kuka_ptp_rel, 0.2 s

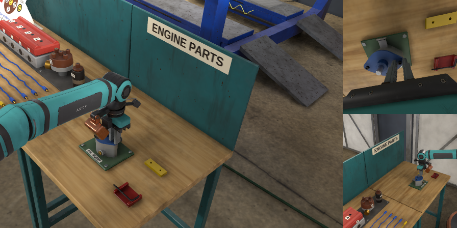R joints -36 -1 103 0 78 -169, 529 342 94, 0 0 -100, 43 -90 0, 16. Camera 267 -564 930, 37 71 -60, 91 -39 11

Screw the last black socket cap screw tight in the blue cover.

; hold
